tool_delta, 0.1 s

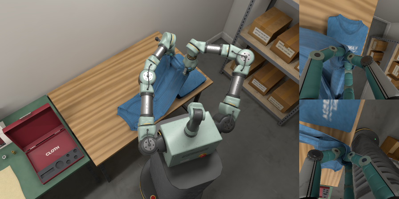R 277 1317 971, 0 100 0, 40 0 -92, 14, tips 0 -18 144, -8 -5 141, -16 8 143. L 154 1316 1130, 9 92 38, 11 -39 91, 12, tips 0 -5 143, 15 -10 143, -15 -11 144. Base. Camera 2445, 2 87 50, 100 -2 0

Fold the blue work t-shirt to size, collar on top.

R478506501500500500504t500521489i478487476m528486481 L515485494504500500507t500479483i474516482m527518479 B500500500
